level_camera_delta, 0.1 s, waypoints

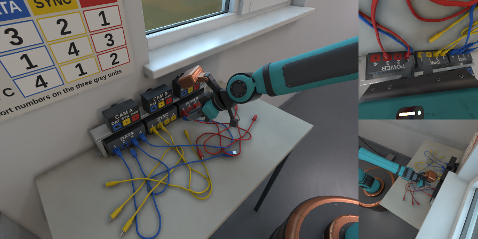R 35 453 532, -65 70 30, -42 0 -91, 19. Camera 506, -2 66 75, 100 3 0

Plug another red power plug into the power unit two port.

R531510524501495500500
